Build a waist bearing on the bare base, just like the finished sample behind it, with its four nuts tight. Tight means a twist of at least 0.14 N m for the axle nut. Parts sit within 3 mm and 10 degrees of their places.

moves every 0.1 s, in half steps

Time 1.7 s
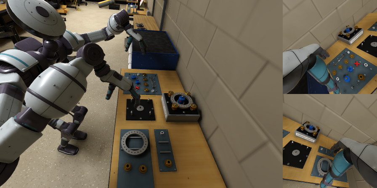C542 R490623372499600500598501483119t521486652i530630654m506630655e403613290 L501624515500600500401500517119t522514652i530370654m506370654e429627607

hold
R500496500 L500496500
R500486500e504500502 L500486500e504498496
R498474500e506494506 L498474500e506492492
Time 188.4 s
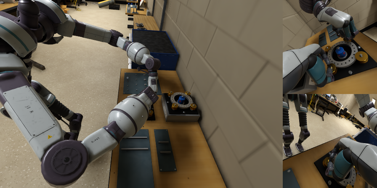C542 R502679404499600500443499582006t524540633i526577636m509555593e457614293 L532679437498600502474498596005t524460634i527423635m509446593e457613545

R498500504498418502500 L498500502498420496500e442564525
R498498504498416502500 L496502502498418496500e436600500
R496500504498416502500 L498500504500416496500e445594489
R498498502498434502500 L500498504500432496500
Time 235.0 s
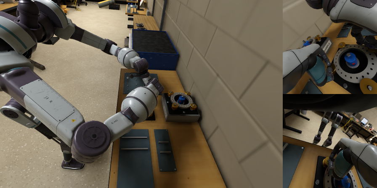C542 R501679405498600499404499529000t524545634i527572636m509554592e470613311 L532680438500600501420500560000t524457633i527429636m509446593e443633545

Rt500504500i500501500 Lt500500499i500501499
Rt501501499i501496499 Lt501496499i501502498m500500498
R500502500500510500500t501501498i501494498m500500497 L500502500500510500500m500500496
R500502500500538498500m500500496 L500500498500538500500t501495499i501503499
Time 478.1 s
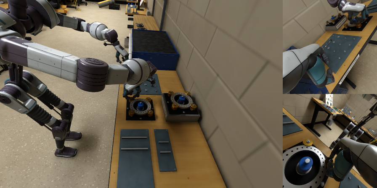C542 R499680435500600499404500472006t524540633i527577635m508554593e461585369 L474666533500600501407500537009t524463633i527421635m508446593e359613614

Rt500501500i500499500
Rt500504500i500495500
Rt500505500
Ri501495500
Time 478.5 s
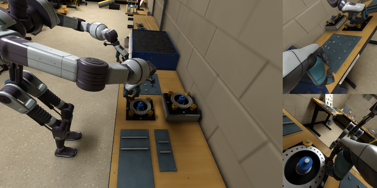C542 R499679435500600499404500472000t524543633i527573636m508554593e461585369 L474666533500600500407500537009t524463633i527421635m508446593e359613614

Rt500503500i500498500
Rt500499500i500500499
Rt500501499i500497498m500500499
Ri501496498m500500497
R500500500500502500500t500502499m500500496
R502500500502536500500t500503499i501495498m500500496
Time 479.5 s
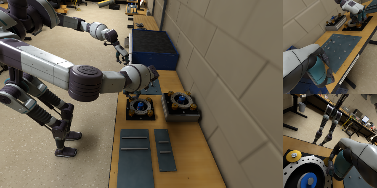C542 R500679436501600498408501538000t524543633i527571635m509555585e456588355 L474666533500600500407500537009t524463633i527421635m508446593e359613614

R506502496504618500500t501507497i501494497m500500497e448500391
R504502496504616498500t501508497i501492497m500501497
R504502496504614498500e444480398
R502500496504602498500t501509496i501492496m500501497
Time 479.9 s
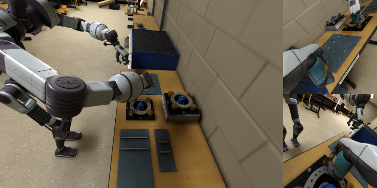C542 R501679435500600497465503594000t524543633i527570636m509555581e446586335 L473666533500600500407500537009t524463633i527421635m508446593e359613614

R502502496504584498500
R500502496504572498500e475462456
R500502498504564498500e487444475
R500502498502554498500e498432492
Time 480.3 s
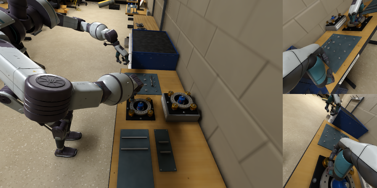C542 R501679434500600498518502598000t524543633i527570636m509556579e441577326 L473666533500600500407500537009t524463633i527421635m508446593e359613614

R500502498502546498500
R498502498502544498500e498468496
R498502498500542500500
R498502498500542500500
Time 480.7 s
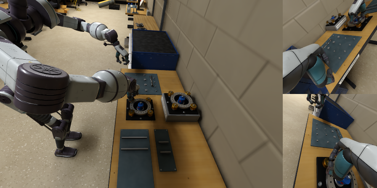C542 R501679434500600499549501587000t524544633i527571635m509556579e441569325 L473666533500600500407500537009t524463633i527421635m508446593e359613614

R498502500500546500500
R498502500500554498500
R498502500500558498500
R498502500500560498500
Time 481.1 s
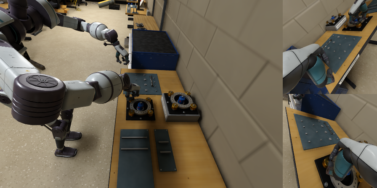C542 R501679433499600499576501564000t524544633i527571635m509556579e437577322 L474666533500600500407500537009t524463633i527421635m508446593e359613614

R498502500500570498500e498556506
R498502500500588498500
R498502500500602498500e527554548
R498502500498610498500
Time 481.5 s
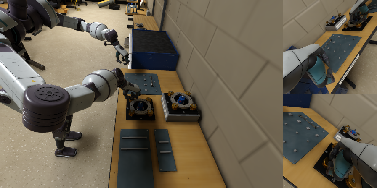C542 R500679433499600501599501511000t524543633i527570635m509556579e439588325 L473666533500600501407500537009t524463633i527421635m508446593e359613614

R498502502498616498500e551550589
R498504502498618498500
R498502502496596500500e541546589
R500502502494554502500
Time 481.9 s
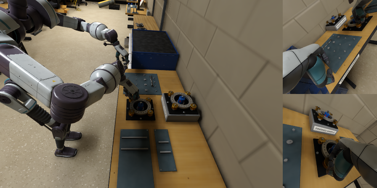C542 R499679433500600501579501439000t523543633i527570635m509556579e447599341 L473666533500600501407500537009t524463633i527421635m508446593e359613614

hold
hold
R502502500498500500500
hold
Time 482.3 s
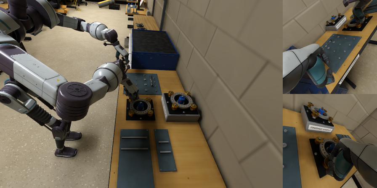C542 R499679433500600500574499432000t523543633i527570635m509556579e448600344 L473666533500600501407500537009t524463633i527421635m508446593e359613614

hold
R502502500498496500500t502505498i501496498
R502502500500492500500t500501500i500499500
R502502500500484502500t500499500i500501500
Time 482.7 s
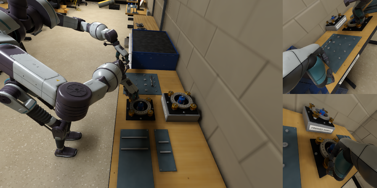C542 R499679433501600500576499435000t523543633i527570636m509556579e448599344 L473666533500600500407500537009t524463633i527421635m508446593e359613614

R502502500498474502500
R502500500498450502500t500498500i500502500e484472461
R502500500500424500500t500498500
R502500498500402500500t500495500i499504500e459452417
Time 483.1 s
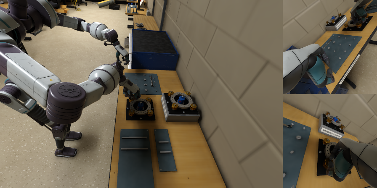C542 R500680434500600498596500471003t523541633i527572636m509556579e445595337 L474666533500600500407500537009t524463633i527421635m508446593e359613614

R500500496502390502500t500497500i499505500m500499503
R502496498502392502500t501499500m500499506e456448425
R504498500502398502500m500500507
R504498500504410502500m500500508e482446467
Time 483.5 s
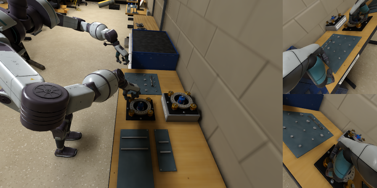C542 R500680433500600497590501544007t524539633i526577636m509555586e438585323 L473666533500600500407500537009t524463633i527421635m508446593e359613614

R504498500504426502500m500500507
R502498500504438502500m500499506
R502500500504442502500m500500503e515438515
R504498500502446502500
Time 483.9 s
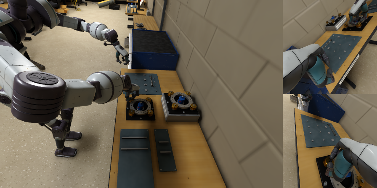C542 R500680434500600498562501579006t524539633i526577636m509554592e438574322 L474666533500600501407500537009t524463633i527421635m508446593e359613614

R504496502502454500500m500500501
R504500502500460502500e513482517
R504500500500460502500e502522502
R502500500500460502500e492552492
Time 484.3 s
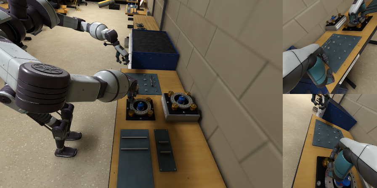C542 R501680434500600498536501593006t524539633i526577636m509554593e441569326 L474666533500600500407500537009t524463633i527421635m508446593e359613614

R500500500502460502500
R500500502500452502500
R500500504500440502500
R500500506500432502500e518548531
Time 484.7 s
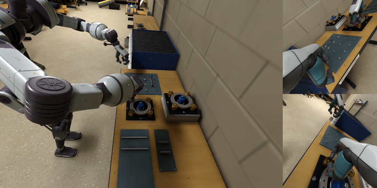C542 R501679434500600499500501600006t524539633i526577636m509554593e441581326 L473666533500600501407500537009t524463633i527421635m508446593e359613614

R502500504500424502500
R500502504498408502500e542530569
R500502504498394502500
R498500506498386502500e558510606
